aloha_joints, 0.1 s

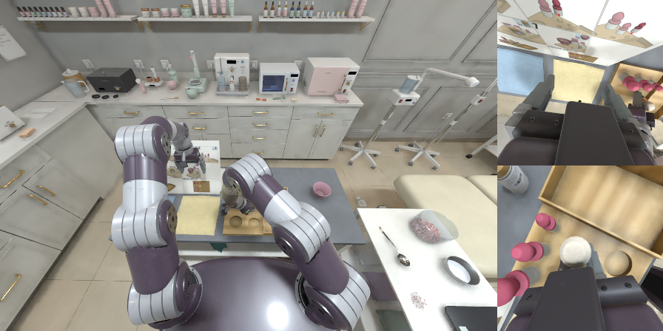R joints -42 50 15 97 -57 36 149, 422 -10 48, 29 -40 -87, -81 -59 0, 25. L joints 9 38 9 80 0 53 -9, 530 265 203, 0 0 -100, 0 -100 0, 94. Torso joints 789. Base. Head 0 48. Camera 22 2 804, 67 0 -75, 0 -100 0
[0.160, 0.657, 0.157, 1.398, 0.000, 0.930, -0.160, 1.00, -0.736, 0.877, 0.263, 1.685, -1.001, 0.630, 2.597, 0.26, 0.789, 0.000, 0.000, 0.000, 0.002, 0.839]

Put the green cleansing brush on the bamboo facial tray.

[0.160, 0.658, 0.156, 1.396, 0.000, 0.931, -0.160, 1.00, -0.734, 0.881, 0.260, 1.683, -0.992, 0.628, 2.585, 0.16, 0.789, 0.000, 0.000, 0.000, 0.001, 0.839]
